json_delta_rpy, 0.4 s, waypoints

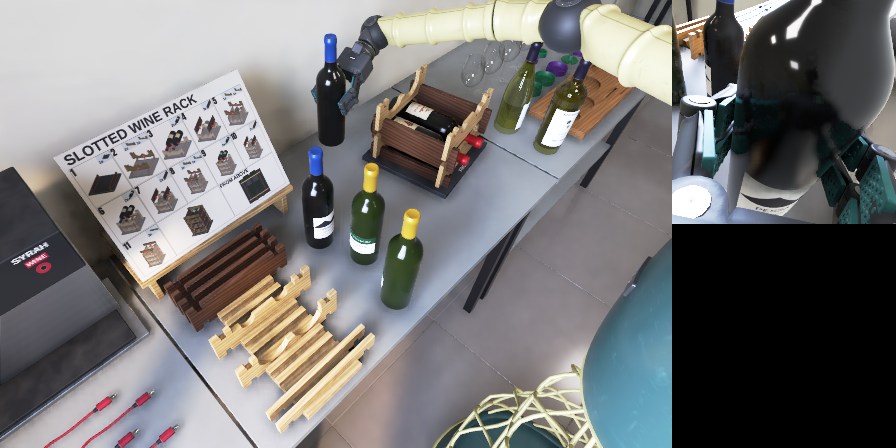R 949 -207 1033, -13 91 -39, 99 14 0, 73. Base. Camera 276 491 1708, 43 -46 -77, -73 -68 0

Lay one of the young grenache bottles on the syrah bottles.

{"arm": {"position": {"x": -36.5, "y": -64.8, "z": 60.3}, "rotation": {"roll": -17.2, "pitch": -11.9, "yaw": 19.0}, "grip": 0.57}}
